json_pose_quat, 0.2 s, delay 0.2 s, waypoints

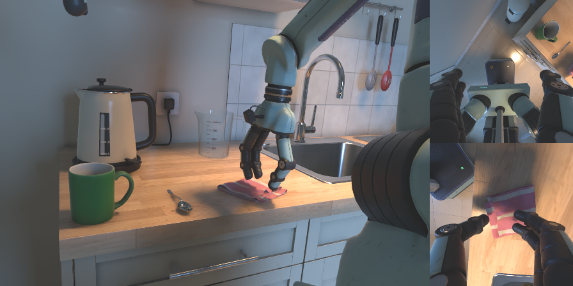R 299 -555 49, 7 1 -100, 79 -61 5, 49, tips 0 -37 177, 15 35 178, -15 35 178. L 448 -42 356, 0 0 -100, 0 -100 0, 152, tips 0 92 177, 15 -91 178, -15 -91 178. Camera 160 179 290, 33 -92 -23, -93 -35 6
{"right": {"position": [0.299, -0.555, 0.049], "rotation": [0.014, 0.898, 0.439, 0.034], "gripper": 0.049, "thumb": [0.000, -0.037, 0.177], "index": [0.015, 0.035, 0.178], "middle": [-0.015, 0.035, 0.178]}, "left": {"position": [0.448, -0.042, 0.356], "rotation": [0.000, -1.000, 0.000, 0.000], "gripper": 0.152, "thumb": [0.000, 0.092, 0.177], "index": [0.015, -0.091, 0.178], "middle": [-0.015, -0.091, 0.178]}}

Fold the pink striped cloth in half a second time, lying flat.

{"right": {"position": [0.296, -0.555, 0.046], "rotation": [0.023, 0.950, 0.306, 0.056], "index": [0.015, 0.034, 0.178]}}
